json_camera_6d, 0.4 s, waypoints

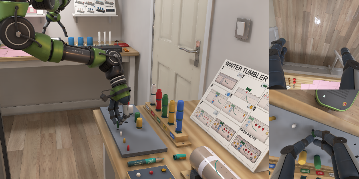R -62 122 1102, -7 92 37, -68 -32 66, 0, tips 0 -9 145, 12 9 147, -12 4 145. L -524 -358 1842, -2 94 33, -93 10 -35, 126, tips 0 75 145, 12 -74 147, -12 -74 147. Base. Camera 519, 2 -94 -33
{"right": {"position": [-0.062, 0.122, 1.102], "rotation": [-0.734, 0.208, -0.647, -0.676, -0.319, 0.665], "gripper": 0.000, "thumb": [0.000, -0.009, 0.145], "index": [0.012, 0.009, 0.147], "middle": [-0.012, 0.004, 0.145]}, "left": {"position": [-0.524, -0.358, 1.842], "rotation": [0.358, 0.313, -0.879, -0.933, 0.099, -0.345], "gripper": 0.126, "thumb": [0.000, 0.075, 0.145], "index": [0.012, -0.074, 0.147], "middle": [-0.012, -0.074, 0.147]}, "base": [0.000, 0.000, 0.000]}

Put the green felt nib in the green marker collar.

{"right": {"position": [0.044, 0.015, 1.116], "rotation": [-0.727, 0.163, -0.667, -0.671, -0.379, 0.637], "gripper": 0.000, "thumb": [0.000, -0.005, 0.144], "index": [0.012, 0.002, 0.144], "middle": [-0.012, 0.005, 0.145]}, "left": {"position": [-0.524, -0.359, 1.842], "rotation": [0.358, 0.313, -0.879, -0.933, 0.098, -0.345], "gripper": 0.126, "thumb": [0.000, 0.075, 0.145], "index": [0.012, -0.074, 0.147], "middle": [-0.012, -0.074, 0.147]}, "base": [0.000, 0.000, 0.000]}
